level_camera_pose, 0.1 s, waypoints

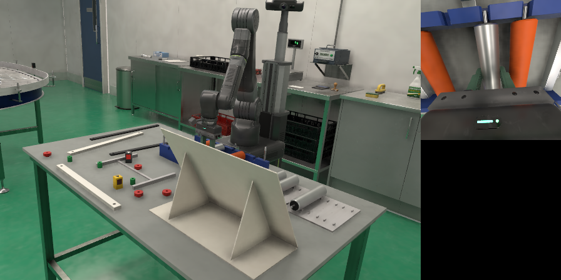R 17 519 1428, 0 100 0, -70 0 71, 39. Base. Camera 569, 2 31 95, 100 -6 0
R504630607500600500430500571039 B500500500

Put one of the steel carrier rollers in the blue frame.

R504630607500600500429500571047
